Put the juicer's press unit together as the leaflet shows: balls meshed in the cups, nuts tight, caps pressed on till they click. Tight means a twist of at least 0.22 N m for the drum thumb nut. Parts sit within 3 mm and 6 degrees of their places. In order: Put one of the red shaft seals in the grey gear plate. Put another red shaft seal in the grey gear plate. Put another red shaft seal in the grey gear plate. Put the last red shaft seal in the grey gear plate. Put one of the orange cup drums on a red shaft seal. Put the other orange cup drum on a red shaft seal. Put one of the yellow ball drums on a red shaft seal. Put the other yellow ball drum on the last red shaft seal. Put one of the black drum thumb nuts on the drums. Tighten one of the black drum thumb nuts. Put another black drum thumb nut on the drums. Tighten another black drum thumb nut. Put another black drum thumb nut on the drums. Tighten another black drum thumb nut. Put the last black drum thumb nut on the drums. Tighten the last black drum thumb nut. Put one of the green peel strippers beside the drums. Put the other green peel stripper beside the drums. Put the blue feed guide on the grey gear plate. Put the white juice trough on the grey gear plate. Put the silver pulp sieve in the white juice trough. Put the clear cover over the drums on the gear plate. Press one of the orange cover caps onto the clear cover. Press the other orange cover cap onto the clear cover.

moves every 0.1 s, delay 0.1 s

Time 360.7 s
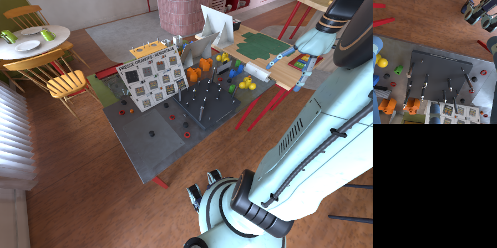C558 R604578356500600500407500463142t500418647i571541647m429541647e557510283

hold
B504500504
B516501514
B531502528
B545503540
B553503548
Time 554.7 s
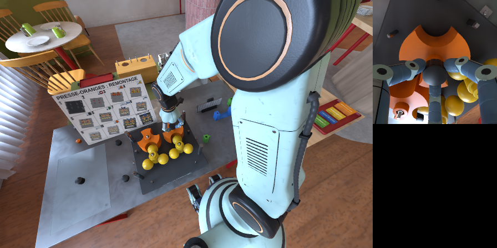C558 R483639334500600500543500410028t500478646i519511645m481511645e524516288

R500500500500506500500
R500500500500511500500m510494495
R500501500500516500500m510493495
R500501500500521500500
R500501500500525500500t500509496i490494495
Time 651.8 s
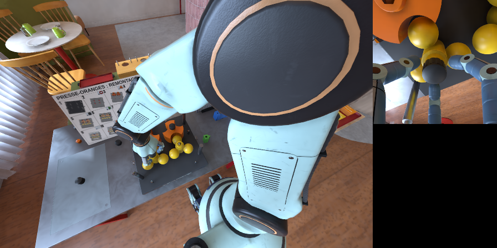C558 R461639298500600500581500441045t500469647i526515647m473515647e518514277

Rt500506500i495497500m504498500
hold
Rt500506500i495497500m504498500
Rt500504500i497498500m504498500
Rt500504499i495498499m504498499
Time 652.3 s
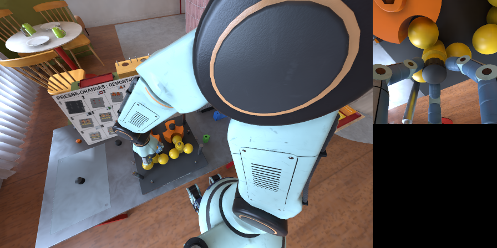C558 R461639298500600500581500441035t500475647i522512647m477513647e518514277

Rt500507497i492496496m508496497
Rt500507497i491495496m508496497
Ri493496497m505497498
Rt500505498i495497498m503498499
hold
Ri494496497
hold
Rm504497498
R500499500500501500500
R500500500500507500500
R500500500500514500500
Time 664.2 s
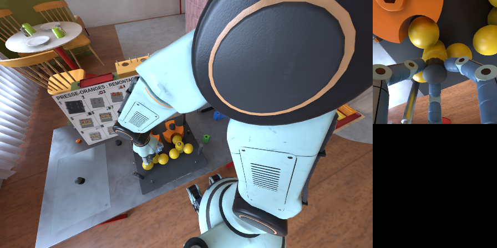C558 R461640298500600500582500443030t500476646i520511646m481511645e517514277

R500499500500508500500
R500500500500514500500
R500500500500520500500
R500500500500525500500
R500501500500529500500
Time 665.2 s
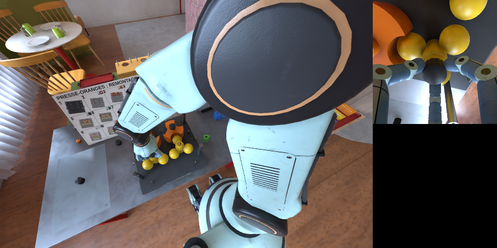C558 R461640298500600500511500401030t500476646i520511646m481512645e517514277

R500501500500532500500t500507498i492495496m507494497
R500501500500532500500m508494496
R500500500500531500500t500508498
R500501500500532500500m508495497
R501501500500532500500
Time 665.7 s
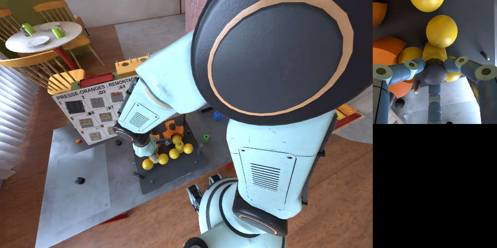C558 R461640298500600500452500412029t500477646i520511645m481511645e517514277

R501501500500532500500t500506497i493495497m507495497
R500501500499532500500t500507497i492494497m508494496
R500500499499532500500
R501501499500532500500
R501501499500532500500i491495496
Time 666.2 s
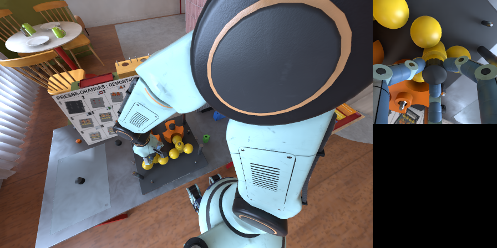C558 R461640298500600500410500456029t500477646i520510646m481512645e517514277

R500500500500532500500
R500501500500533500500i491498497m507491496
R501501500500533500500
R501500500500532500500t500506498i492501498m505490497
R500500500500532500500t500507498i490500497
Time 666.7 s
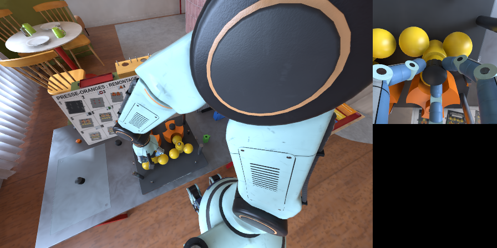C558 R461640298500600500401500516028t500478646i520508645m482513645e517514277

R500501500500528500500t500506498i490501497m506489496
R500501500500519500500m506488496
R500501500500513500500i489502497
R500500500500495500500
hold
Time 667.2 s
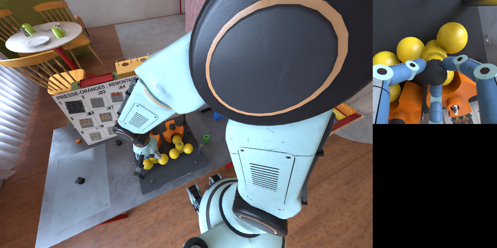C558 R461640298500600500413500550028t500478646i520508645m482513645e517514277

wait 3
Rt500511495i485497493m512486492
Rt500516492i478493488m519482487
Rt500517492
hold
hold
R500500500500502500500
R500500500500504500500
R500500500500504500500
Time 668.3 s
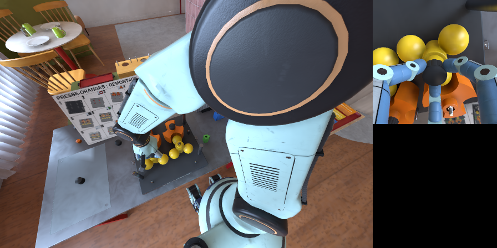C558 R461640298500600501410500543027t500479645i518510645m481511645e517514277

R500500500500504500500
R500500500500504500500
R500500500500504500500
R500500500500503500500
hold
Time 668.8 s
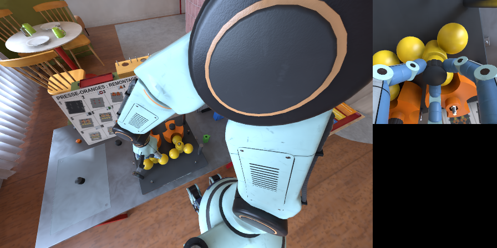C558 R461640298500600501413500549027t500478645i518510645m481511645e517514277

hold
R500500500500503500500i478494490m519481487
R500499500500504500500
R500499500500504501500
R500500500500505501500
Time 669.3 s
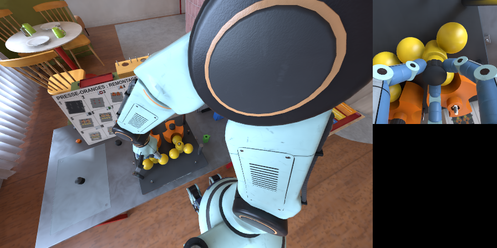C558 R461640298500600501414500552027t500478646i518510645m481511645e517514277

hold
hold
R500500500500503500500
R500500500500504500500
R500500500500504500500i478495489m519481486
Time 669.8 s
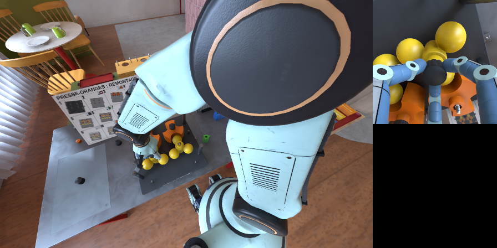C558 R461640298500600501417499556027t500478646i518510645m481511645e517514277

R500500500500504500500
R500500500500503500500
R500500500500502500500
hold
hold
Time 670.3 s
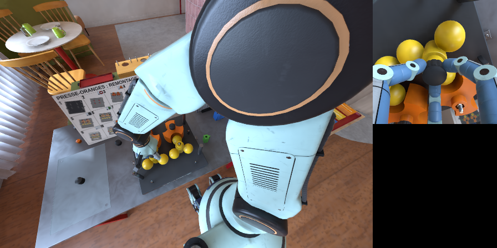C558 R461640298500600501420500560027t500478646i518510645m481511645e517514277

Rt500509497i489497496m511490494
Rt500501500i499500500m501500500
Rt500498500i502501500m498501500
Rt500496500i503502500m496501500
Rt500490500i508506500m491504500
Rt500490500i509507500m490504500
Ri507505501m494503501
hold
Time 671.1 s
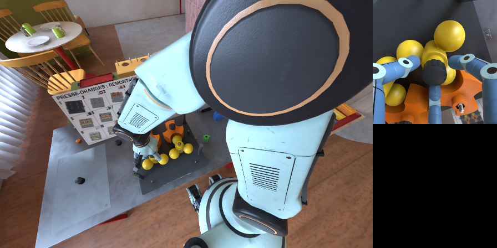C558 R461640298500600501420499560048t500467646i527515646m472516646e517514277

hold
hold
R500493500
R500485500500499500500t500500501
R499477501499493500500
R496474502499486500500
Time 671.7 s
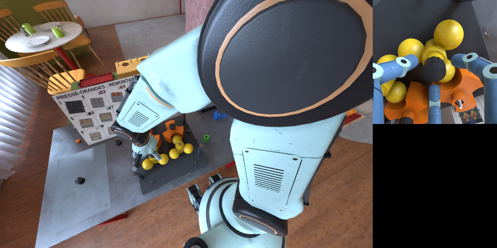C558 R461637298500600501420499560052t500466646i529517647m471516646e519513276

R493473503500477500500
R490476504500469499500
R485482506500466499500
R480488509500466500500
R476495510500466500500
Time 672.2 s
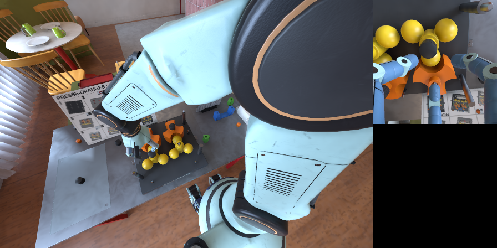C558 R456624300500600500402500518051t500466647i529517647m471516646e522511274

R474499511500466500500
R473501512500466500500
R473501512500466500500
R472501512500466500500
R471501512500466500500
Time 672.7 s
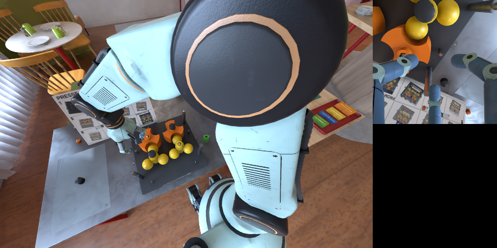C558 R442623306501600500411500454051t500466647i529517647m471516646e512517278

R471500512500466501500
R472500513500466501500
R473500513501466501500
R473501513501466501500
R472501513500466500500
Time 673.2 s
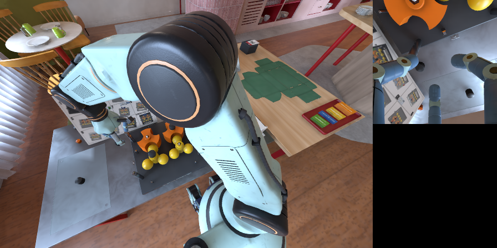C558 R427623313501600500457500410051t500466647i529517647m471516646e500525283

R472500514500466500500
R472501514500466501500
R473503514500466501500
R473508513501466501500
R473516512501467501500
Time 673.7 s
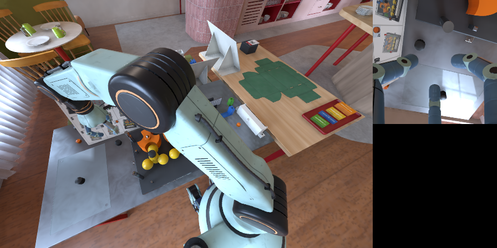C558 R412623321501600500521499402051t500466647i529517647m471516646e488537287

R478528510500474500500
R484540507500482500500
R492545504501491501500
R497546501501496501500
R499540500
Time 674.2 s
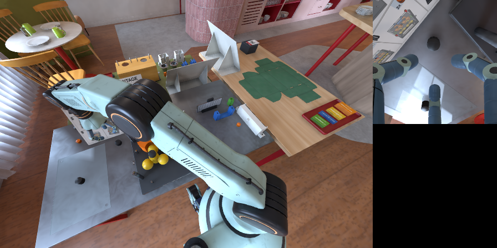C558 R401640326501600500560500420051t500466647i529517647m471516646e477554291

R500536500
R501527500
R501518500
R500509500
R500503500
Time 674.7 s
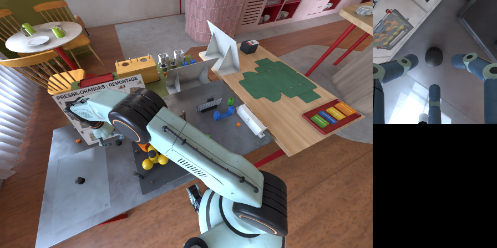C558 R401657326501600501561500420051t500466647i529517647m471516646e474561293

hold
hold
R500501500
R500504499
R500506499
R499508500
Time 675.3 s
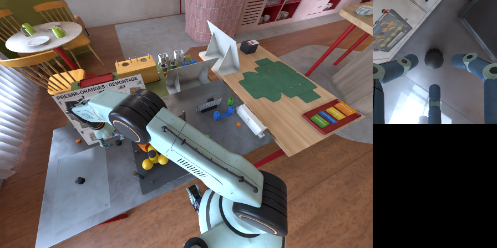C558 R401659326500600501560500420051t500466647i529517647m471516646e474561293

R499510500
R500512500
R500513500
R499512500
R499510500
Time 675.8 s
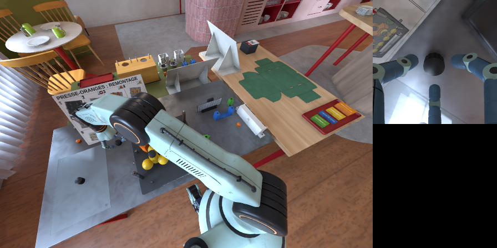C558 R401665325501600501560500420051t500466647i529517647m471516646e472565293

R500509500
R500507500
R500505500
hold
hold
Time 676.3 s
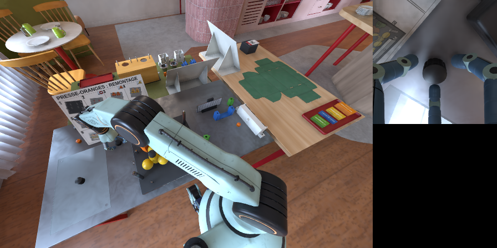C558 R401669325500600501560500420051t500466647i529517647m471516646e472567294

hold
Rt500511500i491495500m509495500
Rt500508497i491495497m509495497
Rt500504500i497498500m503498500
Rt500504500i496498500m504498500
Rt500509498i490495497m510495497
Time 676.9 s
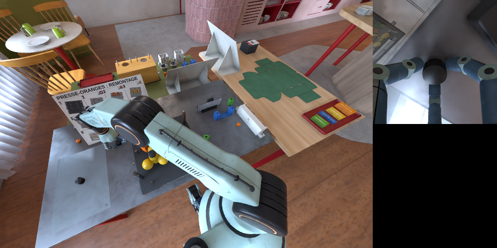C558 R401669325500600501560500420035t500474645i522512645m478512645e472567294

Rt500503500i497499501m502499501
Rt500506498i492496497m508496497
Rt500514494i483490491m517490491
Rt500518492i478487487m522487487
Rt500514493i482490490m518489490
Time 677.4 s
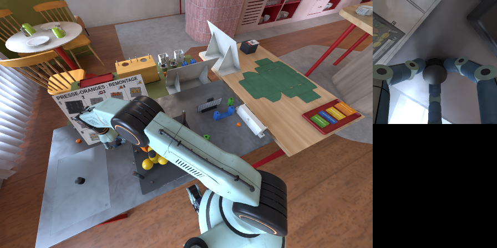C558 R401669325500600501560500420028t500478646i519511646m481511646e472567294

Rt500512495i484491492m515491492
Rt500511495i486492493m514492493
Rt500510496m513492494
Ri487493494
hold
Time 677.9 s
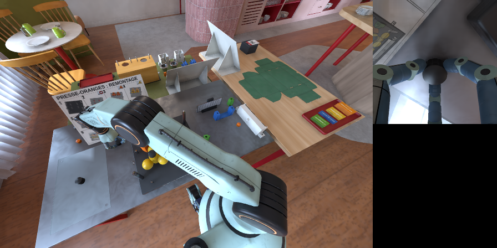C558 R401669325500600501560500420027t500478646i519511645m481511645e472567294

R500496500t500510496i488493494m512493494
R500490499499501500500t500509496
R500482499i489493495
R501474500500501500500i489494495m511494495
R501467500500501500500
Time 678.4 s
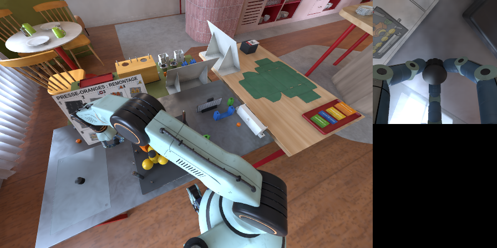C558 R401664325500600500560500420028t500478646i519511645m481511645e472565294

R500460500500502500500
R499457500500502500500m512493494
R500454499500502500500
R502454498500502500500
R502455497500502500500
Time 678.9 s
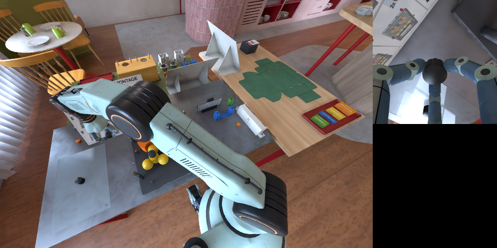C558 R401641325499600500557501418028t500478646i519511645m481511645e477554291

R507460497500502499500
R517464496500502499500
R529474495499503500500
R538488495
R542497495500502499500
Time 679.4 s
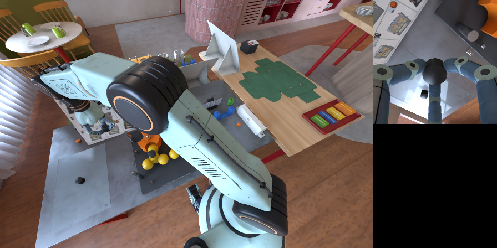C558 R411622323499600500553500415028t500478646i519511645m481511645e486540288

R544500495500502499500
R544500494500502499500
R544500493500502499500
R544500493500502500500
R544499494499502500500
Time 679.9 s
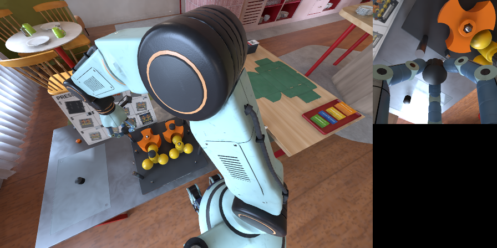C558 R435622319500600501550501413028t500478646i519511645m481511645e503523284

R544499494499502499500i488493494
R543499496500502499500
R543500496500502499500
R544500496500502499500
R545499495500502499500
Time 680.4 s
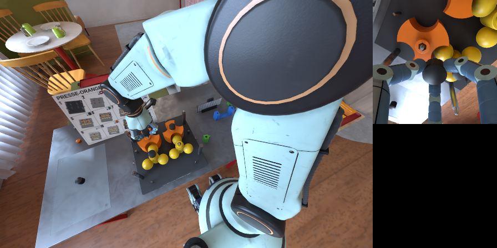C558 R459622316499600500546500411028t500478646i519511645m481511645e521513279

R544499494500502499500
R544499494500502499500
R544499494500502499500
R540502495500502499500
R533509494499502499500
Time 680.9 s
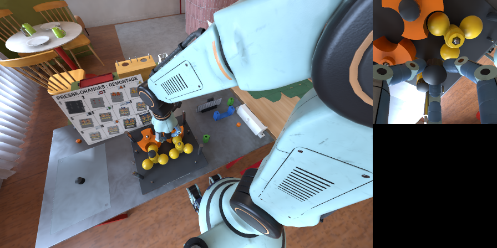C558 R483622313499600501543501410027t500478646i519511645m481511645e537507270

R522513495
R513514496500501499500
R507511498
R503505499
hold
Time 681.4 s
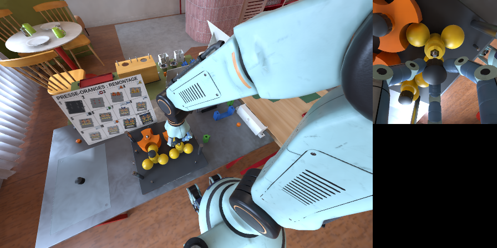C558 R492628310500600500541500409027t500478646i519511645m481511645e540506268

hold
R500502500
R500505501
R500508501
R500510501
R500510501
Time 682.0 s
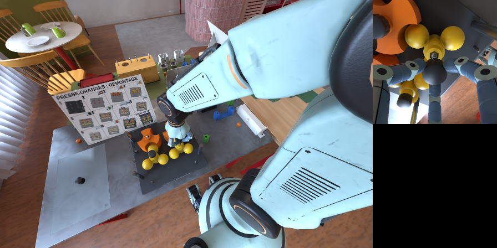C558 R493630311500600500541500409027t500478646i519511645m481511645e539507269

R500510501
R500508501m511492494
R500505501
R500503501
hold
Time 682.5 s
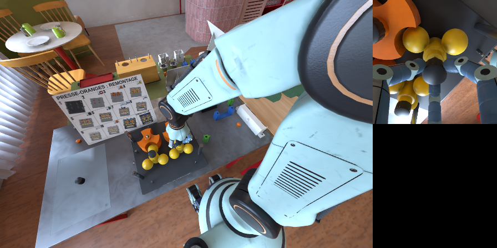C558 R493635311500600500541500409027t500478646i519511645m481510645e536508272

Rt500511496i488492494m513492494
hold
hold
R500500499
R500501499t500510496i489493495m511493495
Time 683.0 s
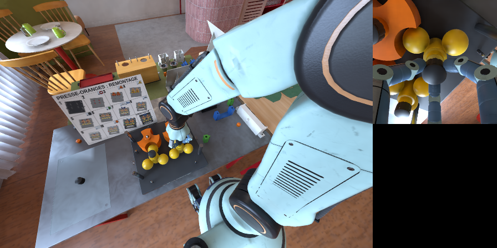C558 R493635311500600500541500409027t500478646i519510645m481510645e536508272

R500502499
Rt500509496i490494495m510494495
R500501500t500508496
R501502500i491494496m509494496
R501502500
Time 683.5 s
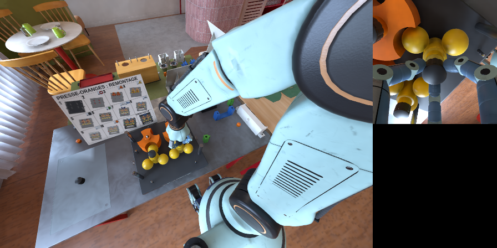C558 R493636311500600500541500409028t500478646i519510645m481510645e536508273

R500502500t500511496i488493494m512492494
R500502500t500513495i486491493m514491492
R500502500i485491492m515491492
R500502500
Rt500512495i486492493m513491493
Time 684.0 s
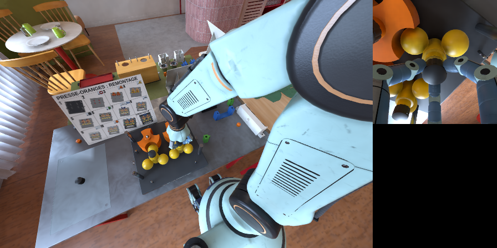C558 R493637311500600500541500409027t500478646i519510645m481510645e535508273

R500501500
R500502500
R500502500t500511496i487492494m513492494
hold
R500501500
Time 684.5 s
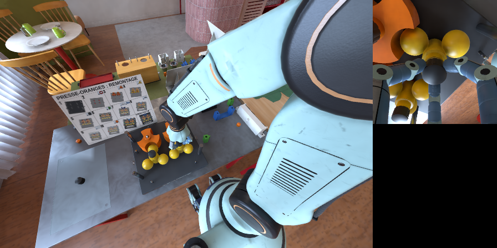C558 R493638311500600500541500409027t500478646i519510645m481510645e534509274

R500502500i488493494m512492494
R500502500t500509496i489493495m511493495
R500502500i490494495m510494495
R500500500t500508497i492494496m509494495
hold
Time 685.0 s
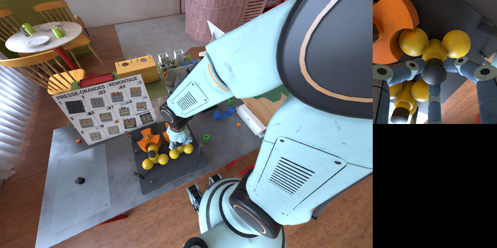C558 R493639311500600500541500409028t500478646i519510645m481510645e534509274

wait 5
R501500500500505500500
R501500500500511500500
R500501500500518500500
R500501501500524500500
R501501501500530500500
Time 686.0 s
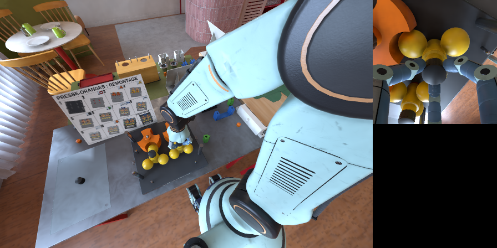C558 R493639311500600500526500403028t500477646i519510645m481510645e534509274

R501501500500534500500
R501501500500536500500
R501501500500536500500
R501501500500537500500
R501500500500537500500
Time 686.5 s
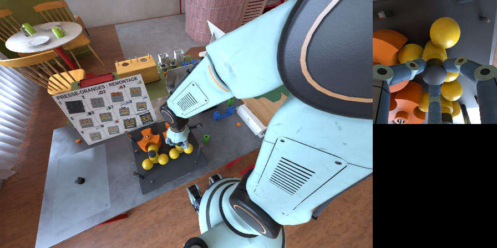C558 R493639311500600500465500406028t500478646i519510645m481511645e534509274

R501501500500536500500
R501501500500536500500
R501501500500536500500
R501501500500536500500
R501500500499536500500
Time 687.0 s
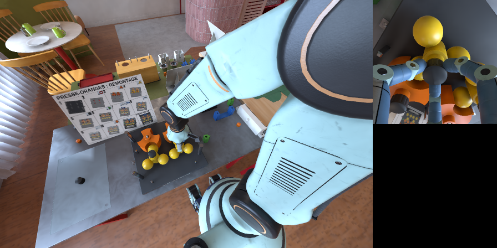C558 R493639311500600501414501450028t500478646i519511645m481511645e534509274

R501501500499536500500
R501501500500536500500
R501500500500537500500t500507497i490495496m509492496
R501501500500537500500
R501501500500536500500
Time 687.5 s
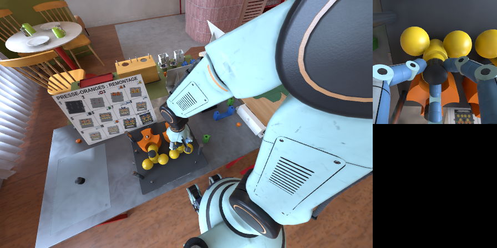C558 R493639311500600500401500515028t500478646i519511645m481511645e534509275

R501501500500536500500
R501501500500536500500
R500500500500536500500
R501501500500536500500
R501501500500536500500
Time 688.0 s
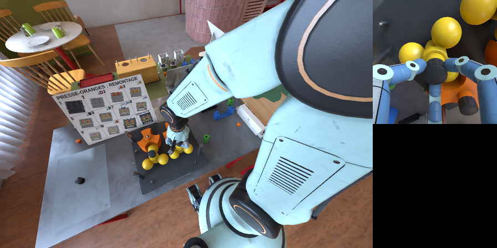C558 R493639311500600500433500575028t500478646i519511645m481511645e534509275

R501500500500536500500
R501501500500535500500
R500501500500536500500
R500500500500536499500
R500501500500536500500
